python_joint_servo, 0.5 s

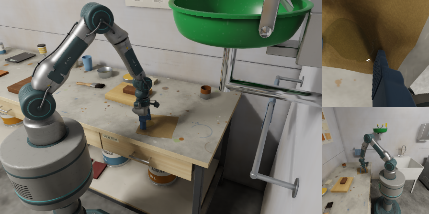R joints 32 41 117 -11 27 -124, 402 -257 873, -12 -3 -99, -97 -22 13, 75. Torso joints 247. Camera -494 -837 1668, 75 39 -53, 45 -89 -2
arm.servo_j([0.556, 0.713, 2.050, -0.197, 0.475, -2.169])
arm.gripper.move(0.075)
torso.move(0.247)

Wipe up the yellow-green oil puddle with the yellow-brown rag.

arm.servo_j([0.464, 0.736, 2.025, -0.168, 0.501, -2.041])
